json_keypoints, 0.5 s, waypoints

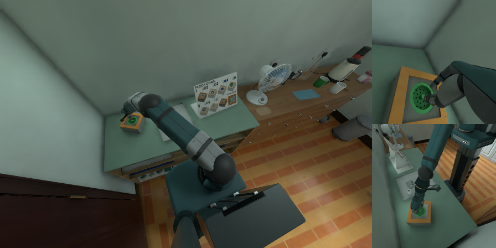R 693 358 924, 0 0 -100, 88 47 0, 9, tips 15 30 125, 15 64 126, 7 44 74. Base. Camera 5 148 1728, 50 -19 -85, -36 -93 0
{"arm": {"points": [693.3, 358.2, 1043.8, 680.4, 351.5, 923.8, 706.1, 365.3, 923.8], "thumb": [15.1, 29.6, 124.7], "index": [15.3, 64.1, 125.7], "middle": [6.7, 43.5, 74.0]}, "base": [0.0, 0.0, 0.000]}

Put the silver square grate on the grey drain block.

{"arm": {"points": [693.0, 358.8, 1043.5, 656.0, 338.7, 923.6, 730.2, 378.2, 923.5], "thumb": [15.0, -10.9, 123.8], "index": [15.0, 104.7, 123.9], "middle": [6.7, 43.7, 74.1]}, "base": [-0.1, 0.0, 0.001]}
